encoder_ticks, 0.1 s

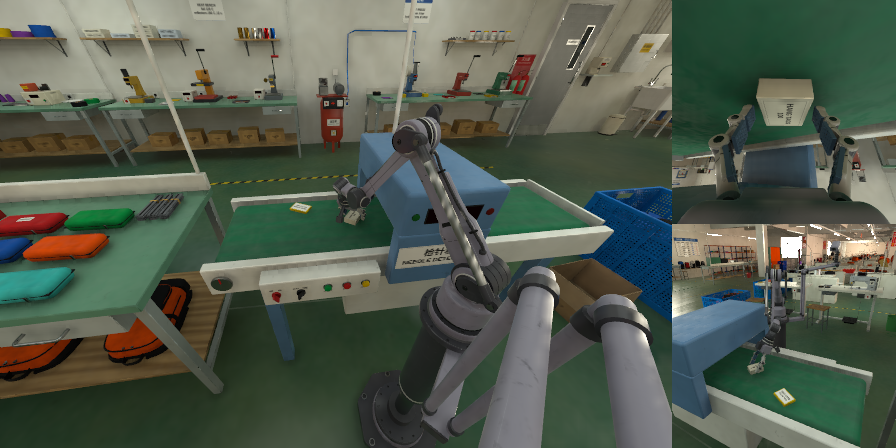R joints 19 45 144 -29 75 66, 486 -289 827, 9 -53 -85, 99 16 0, 77. Camera 53 411 1400, 48 -63 -61, -80 -61 0
2269,2565,3681,1719,2904,2793,77

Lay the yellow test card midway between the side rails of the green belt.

2258,2511,3631,1721,2898,2782,77
